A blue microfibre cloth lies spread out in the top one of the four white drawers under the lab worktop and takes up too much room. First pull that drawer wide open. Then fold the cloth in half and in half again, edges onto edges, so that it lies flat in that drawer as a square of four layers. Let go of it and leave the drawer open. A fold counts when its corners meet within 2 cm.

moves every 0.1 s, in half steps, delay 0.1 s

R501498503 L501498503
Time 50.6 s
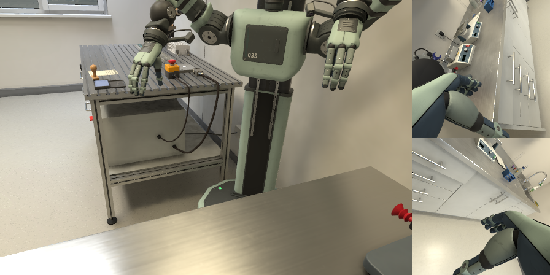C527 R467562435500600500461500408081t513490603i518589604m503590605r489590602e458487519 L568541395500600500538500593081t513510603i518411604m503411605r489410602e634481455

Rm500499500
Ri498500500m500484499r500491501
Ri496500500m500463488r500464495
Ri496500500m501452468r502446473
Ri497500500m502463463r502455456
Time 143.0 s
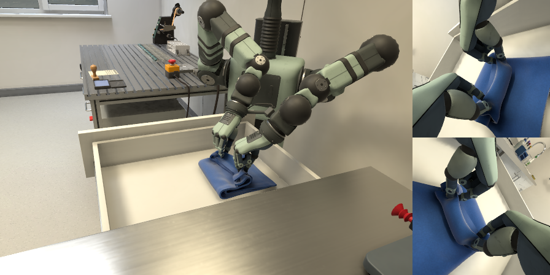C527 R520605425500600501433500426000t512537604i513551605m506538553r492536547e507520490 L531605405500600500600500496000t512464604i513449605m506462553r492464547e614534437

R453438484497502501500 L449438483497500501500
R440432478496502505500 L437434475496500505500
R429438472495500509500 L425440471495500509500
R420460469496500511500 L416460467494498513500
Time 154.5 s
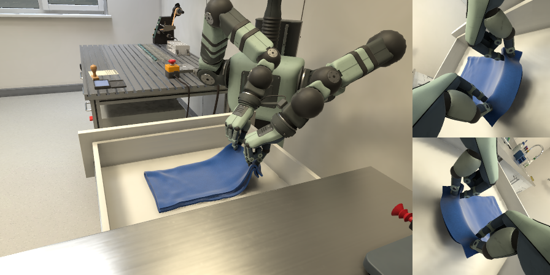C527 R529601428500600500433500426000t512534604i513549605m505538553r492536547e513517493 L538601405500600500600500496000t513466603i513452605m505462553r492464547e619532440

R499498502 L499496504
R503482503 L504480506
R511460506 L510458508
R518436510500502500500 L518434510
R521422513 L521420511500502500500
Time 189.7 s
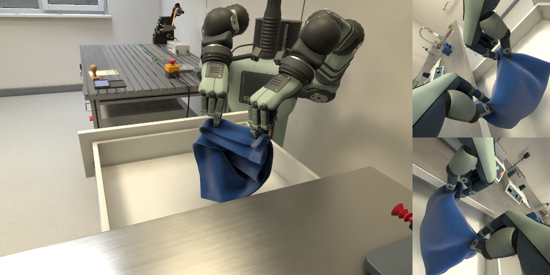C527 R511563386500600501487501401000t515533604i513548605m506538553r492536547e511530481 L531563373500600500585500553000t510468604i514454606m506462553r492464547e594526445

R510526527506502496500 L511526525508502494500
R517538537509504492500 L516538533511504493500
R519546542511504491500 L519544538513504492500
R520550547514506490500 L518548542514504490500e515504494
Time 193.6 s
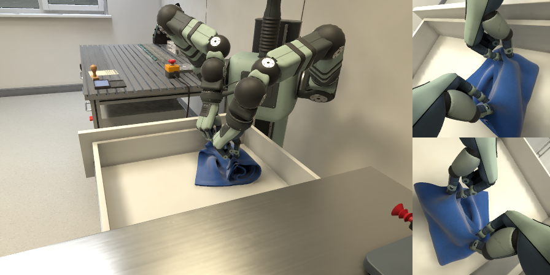C527 R514601436539591516441538429000t512533604i514547605m506538553r492536547e475525499 L524601414540590517592461493000t512469605i514455605m506462553r492464547e583530446

R470498494496500511500 L472498495494502513500
R470498494496502513500 L472498495494500513500
R470498494496502513500 L472498495496500513500
R474498495494500511500 L476498496496500511500
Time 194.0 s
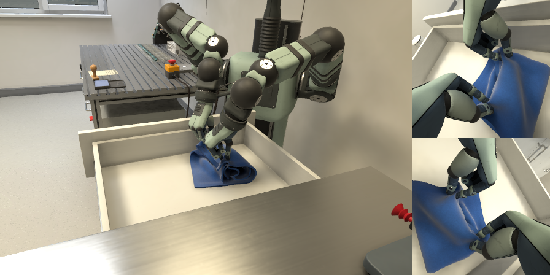C527 R508601434532594513437531429000t512533604i514548605m506538553r492536547e476523500 L517601412532594513595469494000t512469605i514455605m506462553r492464547e583532445

R480498497496500507500 L480498496495500509500
R489500501498500506500 L488498498
hold
hold
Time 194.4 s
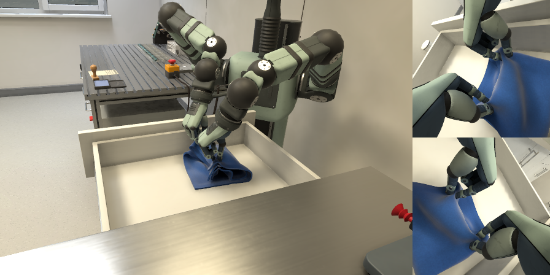C527 R503601433526596511435525428000t512533604i514548605m506538553r492536547e476523500 L513601411526596510597474494000t512469605i514454605m506462553r492464547e582533444

hold
hold
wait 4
R501496503498500506500 L503498503497500508500
R501496503494500511500 L503496503496502513500
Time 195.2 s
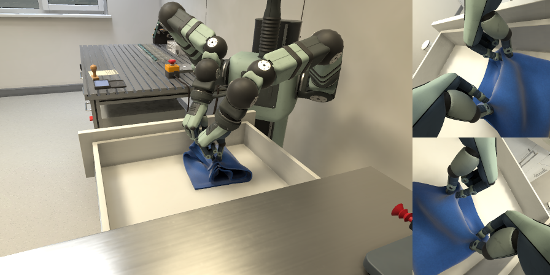C527 R503601433525596511435525428000t512533604i514548605m506538553r492536547e476523500 L513601411526596510597474494000t512469605i514454605m506462553r492464547e582533444

R506494502493500515500 L506494502494502517500
R506494502492500516500 L506494502492500516500
R505496504492500516500 L505496504492500516500i508536475
R503496503492500516500 L505496504492500516500
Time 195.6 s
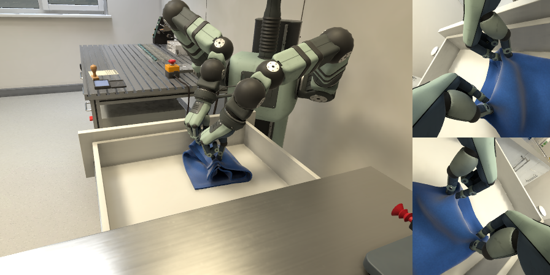C527 R503601433516598507433516427000t512533604i514548605m506538553r492536547e480521500 L513601411516599506599484495000t512469605i514454606m506462553r492464547e588531443

R503496503494500519500 L505496504494500519500e539504486
R505496504494500519500 L505494504494500519500
R505496504492500518500e525498487 L506496502494500517500
R505496504492498516500 L503494503492500516500
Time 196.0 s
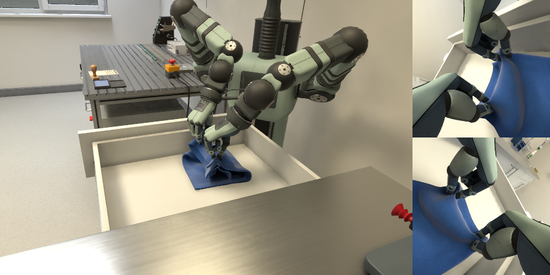C527 R504600433504600502432504427000t512533604i513548605m506538553r492536547e487518498 L513601411503600502600497495000t511468605i514454606m506462553r492464547e596531441

R503496503492498516500e534494493 L503496503492500516500
R503496503492500516500 L505496504492500518500
R505496504492500518500e547488497 L506496502492500518500
R503496503492500516500 L505496504494500517500
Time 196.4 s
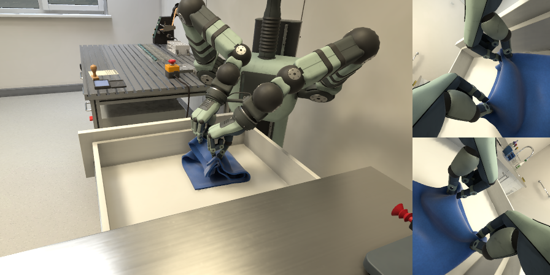C527 R504600433492600496433492426000t512534604i513548605m506538553r492536547e493517497 L514600411491600496600508495000t511468605i514453606m506462553r492464547e603531440

R501496503493500515500e541492497 L503498503496500513500
R501498503496500511500 L501498503496500511500
L501498503
hold
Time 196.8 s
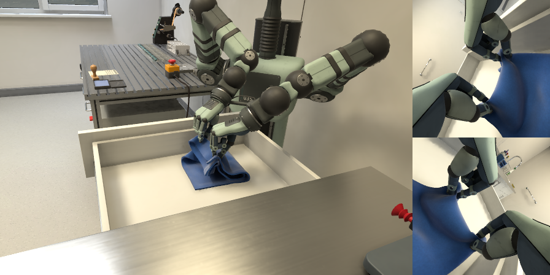C527 R505599433482598492435482427000t512534604i513548605m506538553r492536547e501515497 L514599411481598493598519495000t511468604i514453606m506462553r492464547e608532439

hold
hold
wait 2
L499498502
hold
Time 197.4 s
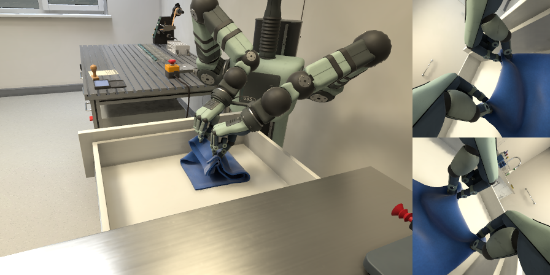C527 R505599433481598492435481427000t512534604i513548605m506538553r492536547e502515497 L514599412480598493598519495000t511468604i514453606m506462553r492464547e609532439

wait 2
R494514500502502494500 L492512499502502494500
R486528497504502489500 L486528497504502487500
R481540494506500483500 L479540493506500483500
R477540492506500481500 L475540492506500481500
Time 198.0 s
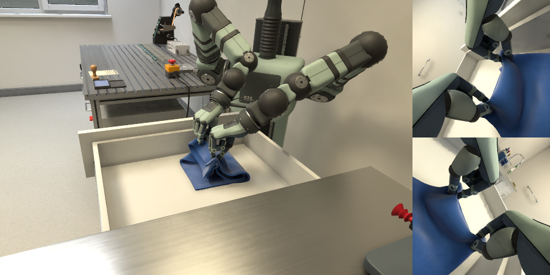C527 R504602433484599494433485427000t512534604i513548605m506538553r492536547e499517495 L513602411484599494599515494000t511468604i514453606m506462553r492464547e605533438

R466530489505500485500 L467530487505500485500
R453516482503500492500 L456518481
R446506478 L446506478501500498500
R444504477 L443502476
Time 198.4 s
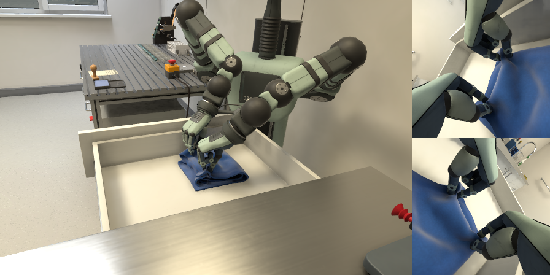C527 R497608430495600497432494427000t512534604i513548605m506538553r492536547e489521494 L506609408495600498600505495000t511468604i514453606m506462553r492464547e593537437

R444500477 L443500476
R444500477 L446500478
R454500480 L454500480
R465500486 L465500484
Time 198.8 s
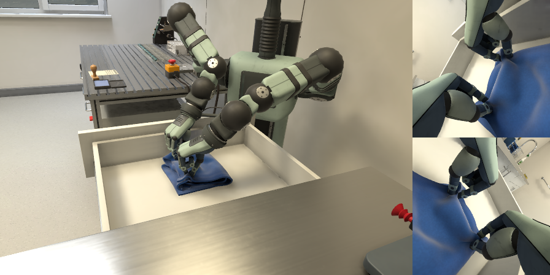C527 R485609425495600498432495427000t512534604i513548605m506538553r492536547e483523495 L494609403495600498600505495000t511468604i514453606m506462553r492464547e580544438

R481498494 L482500492
hold
R501500503500500500500
hold
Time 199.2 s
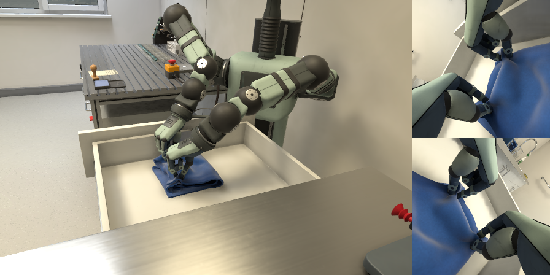C527 R480609423495600497432495427000t512534604i513548605m506538553r492536547e480524495 L489609401495600498600505494000t511468604i514453606m506462553r492464547e575549439

hold
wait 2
L504498499
hold
L502500501
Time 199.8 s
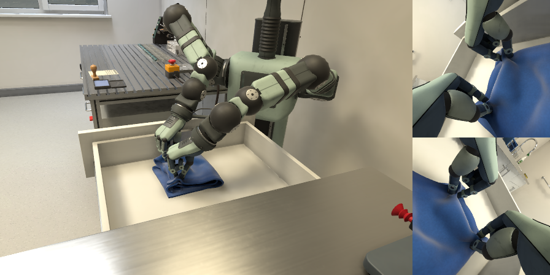C527 R480609423495600497432495427000t512534604i513548605m506538553r492536547e480524495 L489609401495600498600505495000t511468604i514453606m506462553r492464547e575548439

hold
hold
R487498494 L489500494500498500500
R477494486499500502500 L480496489499498502500
R486478491498500506500 L489480494499498504500
